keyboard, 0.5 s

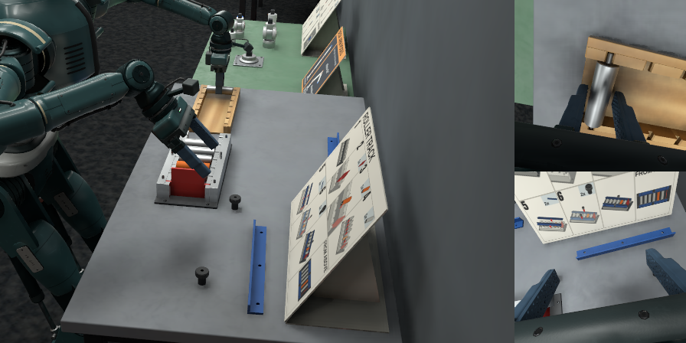R -64 641 1201, 68 73 -5, -7 -1 -100, 110. L -74 826 2006, 0 100 0, -7 0 -100, 32. Base. Camera 858, 3 49 87, 100 -5 0

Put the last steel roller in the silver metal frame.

L> f1 x21
